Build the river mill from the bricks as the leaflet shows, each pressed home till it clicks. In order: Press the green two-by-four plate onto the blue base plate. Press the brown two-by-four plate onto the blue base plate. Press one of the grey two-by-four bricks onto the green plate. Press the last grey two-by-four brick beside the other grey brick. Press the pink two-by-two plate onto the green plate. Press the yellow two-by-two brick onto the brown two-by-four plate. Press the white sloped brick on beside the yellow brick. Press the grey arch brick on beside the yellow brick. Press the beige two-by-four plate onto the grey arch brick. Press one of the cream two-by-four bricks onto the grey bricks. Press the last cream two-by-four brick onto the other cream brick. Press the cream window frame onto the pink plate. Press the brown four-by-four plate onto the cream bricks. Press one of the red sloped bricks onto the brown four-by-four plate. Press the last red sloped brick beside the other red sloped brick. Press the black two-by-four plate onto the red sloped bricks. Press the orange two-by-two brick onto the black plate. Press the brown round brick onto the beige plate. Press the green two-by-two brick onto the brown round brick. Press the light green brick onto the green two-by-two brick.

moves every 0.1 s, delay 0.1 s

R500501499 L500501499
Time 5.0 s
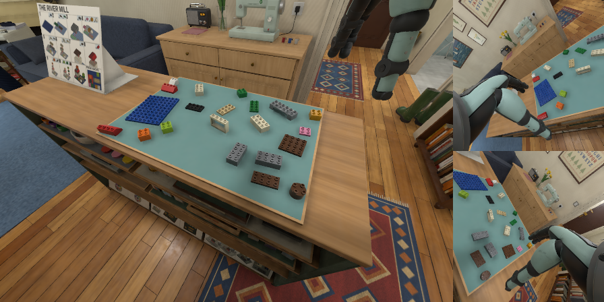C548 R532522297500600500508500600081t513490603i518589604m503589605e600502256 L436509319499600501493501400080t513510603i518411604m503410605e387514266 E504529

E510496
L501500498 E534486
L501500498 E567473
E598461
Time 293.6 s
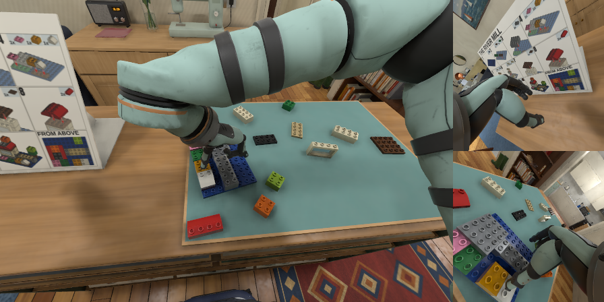C550 R502576305501600498594500534060t513490603i513587605m505537563e550513296 L410554286499600500574501433044t512489604i518433605m503433605e374519219 E491532

R513493508500504500500t500516491i500488491
R520495512500506500500t500514487i500491489
R527496517500508500500t500511489i500492488
R532498520501510500500t500502499i500499500
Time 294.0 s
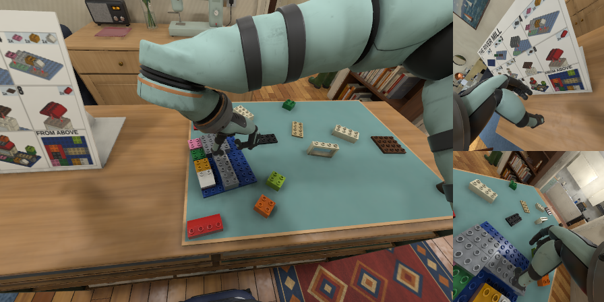C550 R509573310501600498596500527034t513508595i513572596m505537563e556512296 L410553286499600500574501433044t512489604i518433605m503433605e374519219 E491532

R534499522501511500500t500507499i501492498m500500498
R535499524501511500500t500502499i500498498m501500500
R536498524501511500500t500501497i500499496
R536498524501512500500t500499498i500501498m500500501
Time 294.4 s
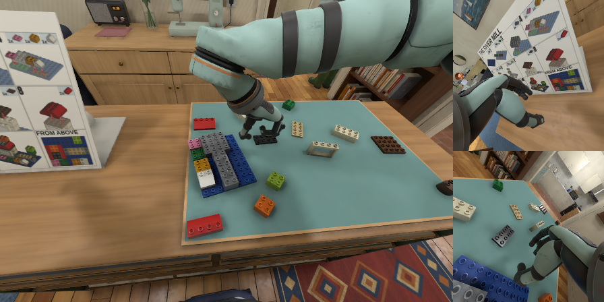C550 R524573320500600498599500511026t513513592i513566593m505537562e567512295 L410553286499600500574501433044t512489604i518433605m503433605e373519219 E491532

R535499524501512500500i500500499
R534500523501511499500
R535499523501511499500
R536498523501511500500
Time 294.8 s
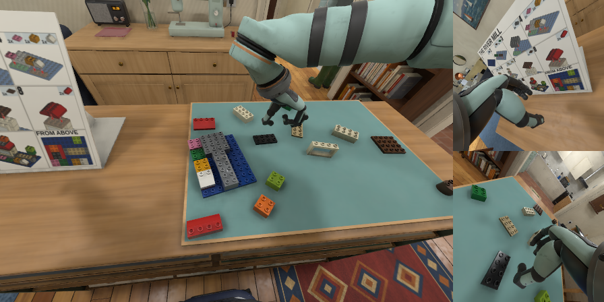C550 R539573331500600499600500493027t513512591i513567591m505537562e575512294 L410553286499600500574501433044t512489604i518433605m503433605e373519219 E491532

R534499523501511500500e510508501
R532503522501510500500
R525512517501508500500
R517520511501505499500
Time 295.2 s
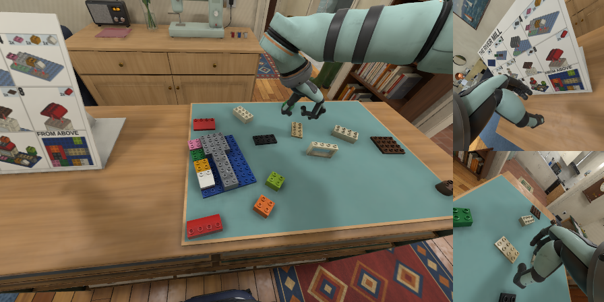C550 R553575342499600499597501477027t513512591i513566591m505537562e580515294 L410553286499600500574501433044t512489604i518433605m503433605e373519219 E491532

R511521507501503499500
R507518503501502500500
R504514500
R502510499
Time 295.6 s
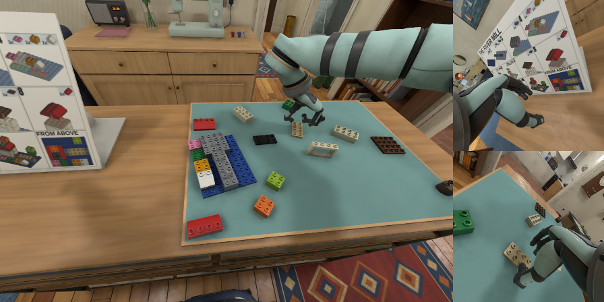C550 R557584344500600500596500472027t513512591i513566591m505537562e582521296 L410553286499600500574501433044t512489604i518433605m503433605e373519219 E491532

R501505499
R500502499
hold
R500499498500501500500
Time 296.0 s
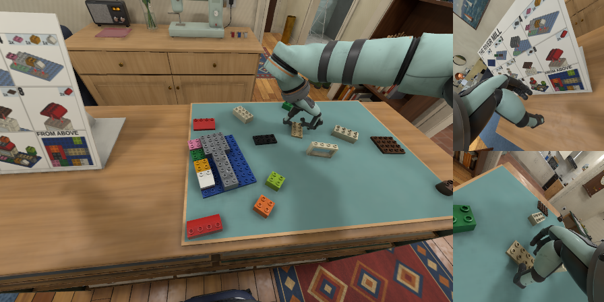C550 R557587345500600500596500472027t513512591i513566591m505537562e582523297 L410553286499600500574501433044t512489604i518433605m503433605e373519219 E491532

hold
hold
R500500499
R499502499
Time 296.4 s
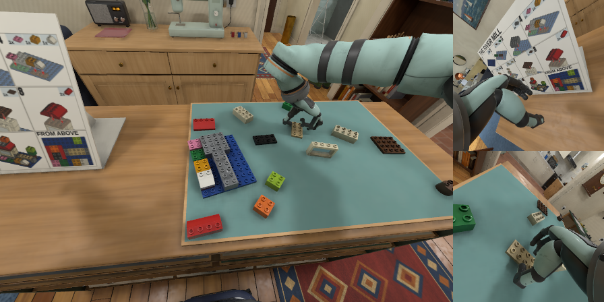C550 R557587344500600500596500471027t513512591i513566591m505537562e582523297 L410553286499600500574501433044t512489604i518433605m503433605e373519219 E491532

R499503499
R500504499
R500504499
R500503499
